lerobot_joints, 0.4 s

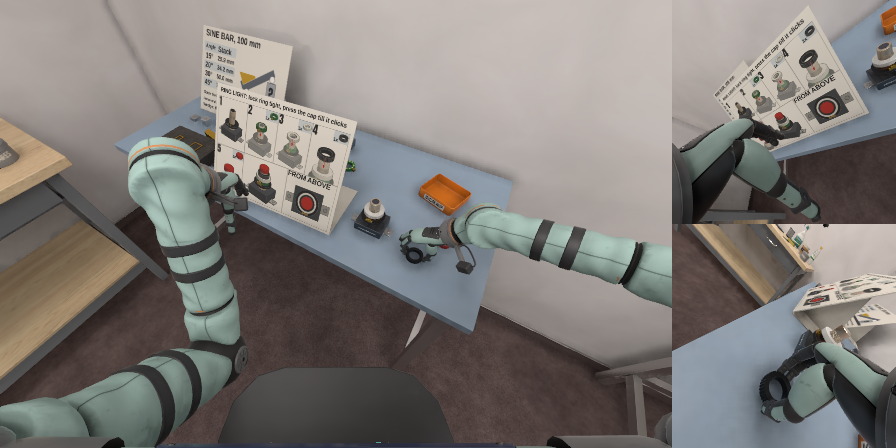R joints 44 63 -66 101 88 -39 -6, 440 -203 880, 0 0 -100, 53 85 0, 37, tips 13 14 104, 18 64 105, 3 64 105. L joints 28 -8 6 129 56 -156 62, 432 193 1064, 0 0 -100, -100 0 0, 81, tips 13 10 103, 18 -89 104, 3 -90 105. Torso joints 340. Base. Head 0 50. Camera 90 -1 1463, 61 0 -79, 0 -100 0
{"right_j1.pos": 44.3, "right_j2.pos": 62.6, "right_j3.pos": -66.5, "right_j4.pos": 100.9, "right_j5.pos": 87.5, "right_j6.pos": -39.4, "right_j7.pos": -5.6, "right_grip.pos": 46, "right_thumb_x.pos": 12.7, "right_thumb_y.pos": 14.3, "right_thumb_z.pos": 104.4, "right_index_x.pos": 18.2, "right_index_y.pos": 64.0, "right_index_z.pos": 105.5, "right_middle_x.pos": 3.2, "right_middle_y.pos": 64.2, "right_middle_z.pos": 105.0, "left_j1.pos": 28.5, "left_j2.pos": -7.6, "left_j3.pos": 6.1, "left_j4.pos": 129.3, "left_j5.pos": 56.2, "left_j6.pos": -156.1, "left_j7.pos": 62.2, "left_grip.pos": 100, "left_thumb_x.pos": 12.7, "left_thumb_y.pos": 10.3, "left_thumb_z.pos": 103.3, "left_index_x.pos": 17.8, "left_index_y.pos": -89.0, "left_index_z.pos": 104.3, "left_middle_x.pos": 3.4, "left_middle_y.pos": -89.5, "left_middle_z.pos": 105.2, "t1.pos": 339.6, "forward.pos": 0.0, "left.pos": 0.0, "turn_left.pos": 0.0, "pan.pos": -0.1, "tilt.pos": 50.0}

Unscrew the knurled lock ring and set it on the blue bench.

{"right_j1.pos": 44.1, "right_j2.pos": 62.3, "right_j3.pos": -66.6, "right_j4.pos": 100.4, "right_j5.pos": 87.4, "right_j6.pos": -39.2, "right_j7.pos": -6.0, "right_grip.pos": 27, "right_thumb_x.pos": 13.7, "right_thumb_y.pos": 27.3, "right_thumb_z.pos": 102.4, "right_index_x.pos": 17.0, "right_index_y.pos": 54.9, "right_index_z.pos": 103.5, "right_middle_x.pos": 3.4, "right_middle_y.pos": 60.0, "right_middle_z.pos": 104.0, "left_j1.pos": 28.5, "left_j2.pos": -7.6, "left_j3.pos": 6.1, "left_j4.pos": 129.3, "left_j5.pos": 56.2, "left_j6.pos": -156.1, "left_j7.pos": 62.2, "left_grip.pos": 100, "left_thumb_x.pos": 12.7, "left_thumb_y.pos": 10.3, "left_thumb_z.pos": 103.3, "left_index_x.pos": 17.8, "left_index_y.pos": -89.0, "left_index_z.pos": 104.3, "left_middle_x.pos": 3.4, "left_middle_y.pos": -89.5, "left_middle_z.pos": 105.2, "t1.pos": 339.6, "forward.pos": 0.0, "left.pos": 0.0, "turn_left.pos": 0.0, "pan.pos": -0.1, "tilt.pos": 50.0}
